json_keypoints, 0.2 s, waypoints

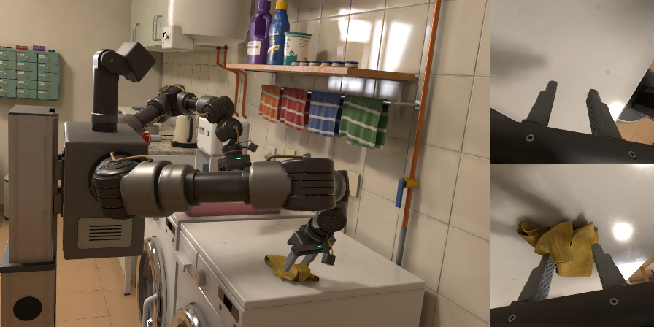R 539 -172 892, -10 51 -85, -98 -19 0, 50. L 502 200 994, 13 -35 -93, -93 -36 0, 40. Base. Camera -50 -1242 1375, 36 92 -18, 93 -35 8
{"right": {"points": [550.9, -234.1, 993.8, 573.3, -165.7, 891.6, 504.4, -179.1, 891.6]}, "left": {"points": [485.9, 241.7, 1105.8, 473.9, 189.1, 994.5, 529.9, 210.6, 994.5]}, "base": [0.0, 0.0, 0.000]}

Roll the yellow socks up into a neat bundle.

{"right": {"points": [550.1, -237.0, 1009.4, 572.3, -171.4, 905.3, 503.4, -184.8, 905.8]}, "left": {"points": [485.7, 242.0, 1105.9, 473.7, 189.3, 994.6, 529.7, 210.8, 994.6]}}
